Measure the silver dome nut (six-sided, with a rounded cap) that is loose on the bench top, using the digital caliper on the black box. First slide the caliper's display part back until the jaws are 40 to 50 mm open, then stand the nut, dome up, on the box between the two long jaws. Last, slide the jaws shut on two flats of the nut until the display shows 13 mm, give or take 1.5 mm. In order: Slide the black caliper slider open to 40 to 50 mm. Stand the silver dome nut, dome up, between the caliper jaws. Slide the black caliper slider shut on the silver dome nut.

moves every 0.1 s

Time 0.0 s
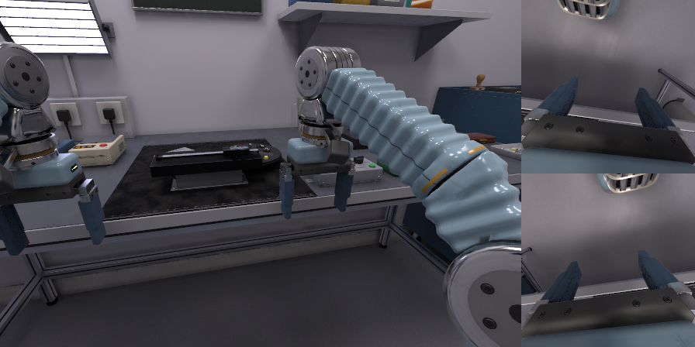C523 R528560348499600500403499476094e559542286 L429559324499600502403499478094e428542256

R500499499 L500499499
R500496499 L500497499
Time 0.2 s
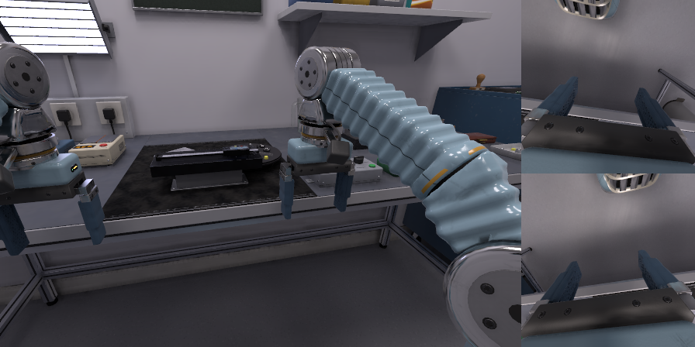C523 R528560348499600500403499476094e559542286 L428559324499600501403499478094e428542256

R500491499e500493501 L500491499e500493501
R500484499e500484500 L500483499e500484500
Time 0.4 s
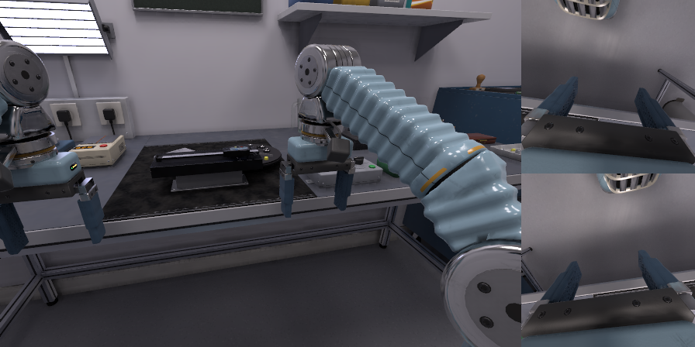C523 R528559347499600499403499476094e559543286 L428559324499600501403499478094e428543256

R500476499e500478500 L500476499e500478501
R500471499e496478501 L500471499e503478503
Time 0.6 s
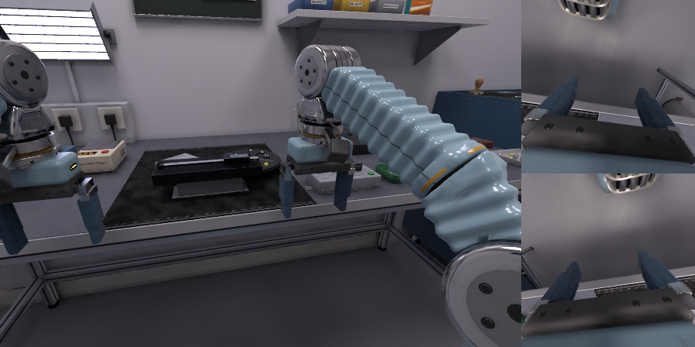C523 R528559347499600500403499476094e559543286 L428558324499600501403499478094e428543256

R501471500e496477501 L500471500e503477503
R500473499e498476500 L501473499e502476501
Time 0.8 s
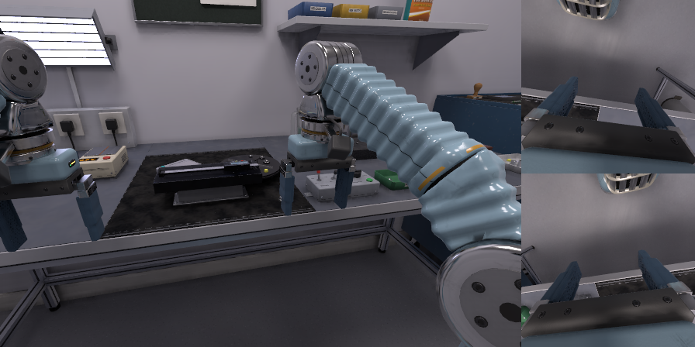C523 R528558347499600500403499476094e558543287 L428558324499600502403499478094e428543257

R500475499e499476500 L501475499e501476500
R500475499e499476500 L501474499e501476500
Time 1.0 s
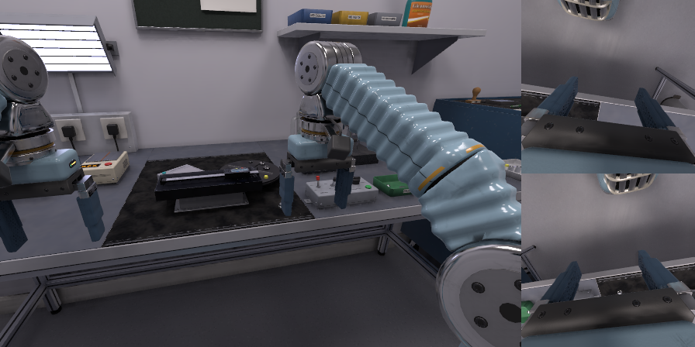C523 R528558347499600500403499476094e558543286 L429558324499600501403499478094e429543256

R501475500e500477501 L500475500e499477501
R500474499e499476500 L500474500e500476501
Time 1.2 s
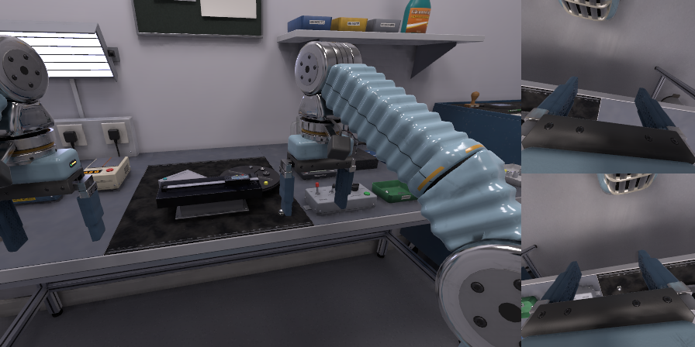C523 R528558347499600500403499476094e558542286 L429558324499600502403499478094e429542256

R500475499e501477501 L500475499e499477500
R500477499e503477501 L501477499e497477499
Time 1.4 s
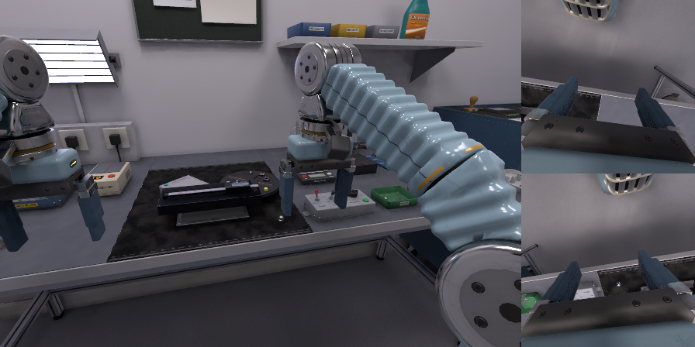C523 R528558347499600500403499476094e558543286 L429558324499600502403499478094e429543257

R501483499e505479499 L500484499e496479497
R500491499e503487499 L500491499e498488498
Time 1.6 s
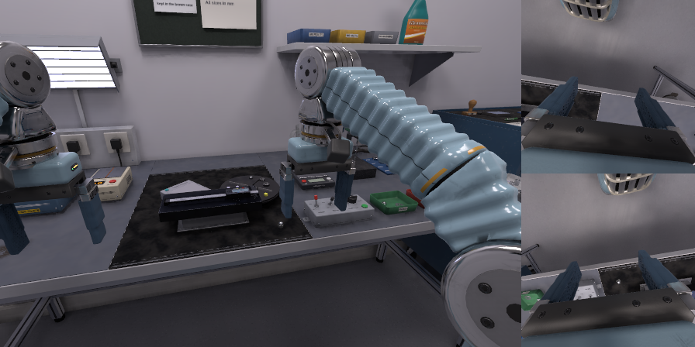C523 R528560347500600499403499476094e559543286 L429559324499600501403499478094e428543256

hold
hold
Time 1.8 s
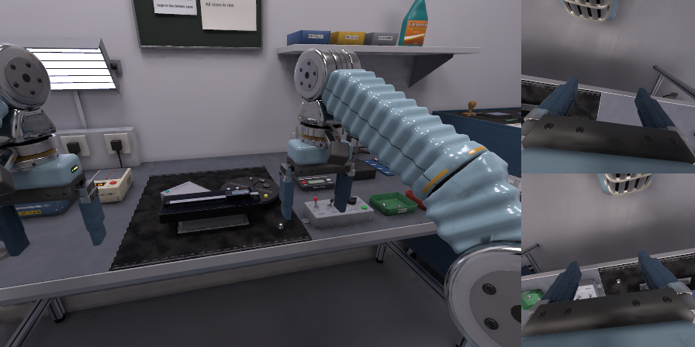C523 R528560348499600500403499477094e560542286 L429559324499600501403499478094e427542255

hold
hold
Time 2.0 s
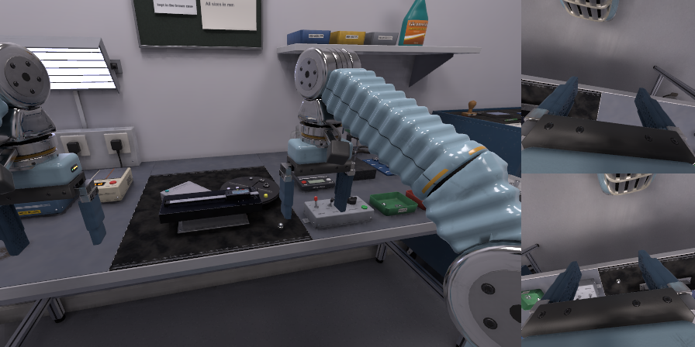C523 R528560347499600500403499476094e559542286 L429559324499600501403499478094e427542256

R497498502502492500482
R493498507504483500500
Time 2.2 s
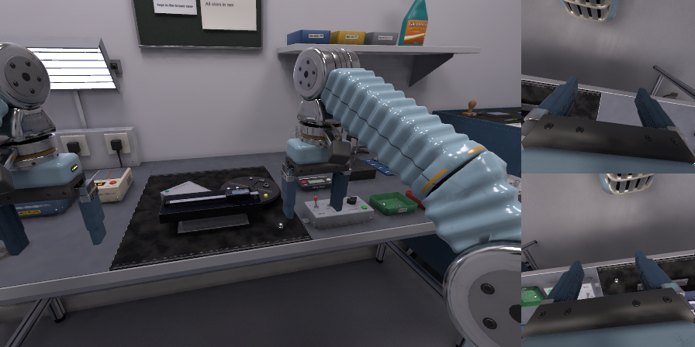C523 R527560348499600501405500470077e559542286 L429559324499600501403499478094e427542256

R489499511506474499500
R487499515508468499500
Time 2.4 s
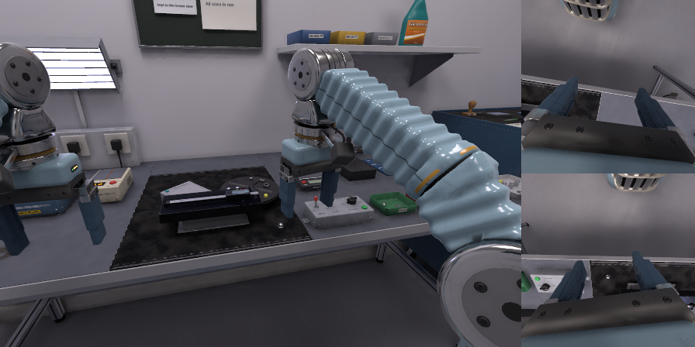C523 R525560351500600505412502452076e558542287 L429559324499600501403499478094e427542256

R484499517509464499500
R484499518509462499500
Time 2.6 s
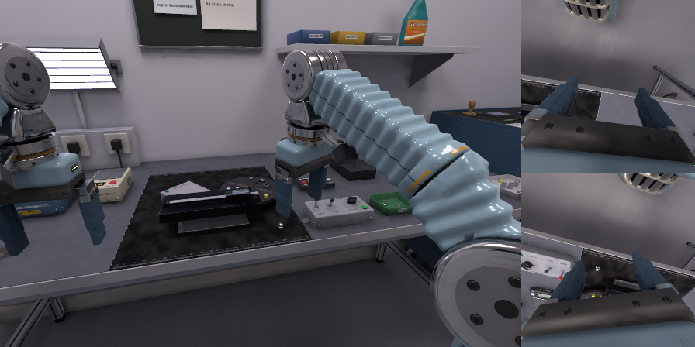C523 R521560355498599511428506431076e558542288 L429559324499600501403499478094e427542256

R484498517509462497500
R484498516509463496500
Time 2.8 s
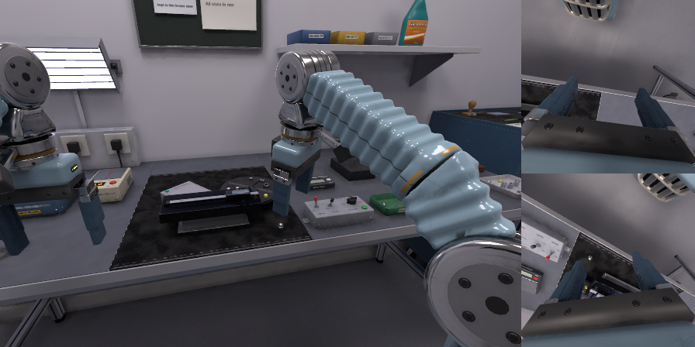C523 R518560358497599516448512415076e557543289 L429559324499600501403499478094e427542255

R483498517510463494500
R484498517511463493500
